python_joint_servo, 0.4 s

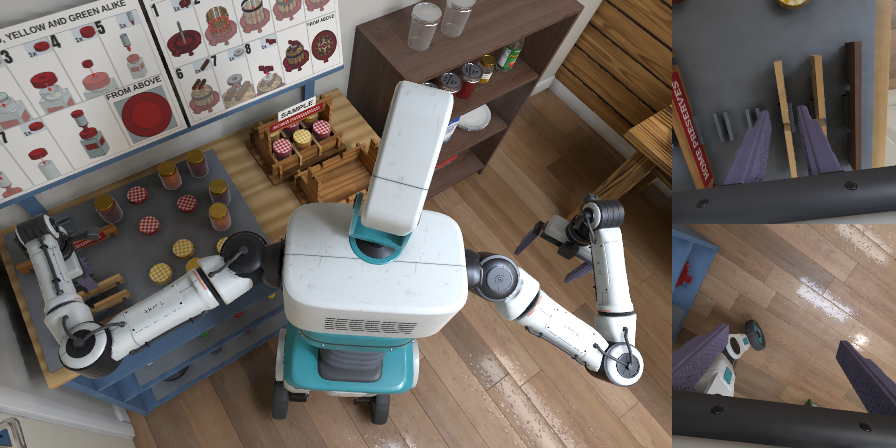R joints -60 56 82 132 -91 114 -140, 190 -484 1008, 0 0 -100, -50 -86 0, 128. L joints 97 130 -100 95 86 -86 -90, 101 676 920, 0 -1 -100, -82 -57 0, 32. Torso joints 403. Base. Camera -311 116 2054, 48 -5 -88, 4 -100 8
right.servo_j([-1.050, 0.978, 1.432, 2.307, -1.580, 1.981, -2.452])
right.gripper.move(0.128)
left.servo_j([1.685, 2.273, -1.742, 1.655, 1.499, -1.496, -1.572])
left.gripper.move(0.032)
torso.move(0.403)
base.move(0.000, 0.000, 0.000)

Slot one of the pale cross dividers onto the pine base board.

right.servo_j([-1.050, 0.978, 1.432, 2.308, -1.581, 1.981, -2.451])
left.servo_j([1.685, 2.269, -1.761, 1.563, 1.498, -1.468, -1.658])
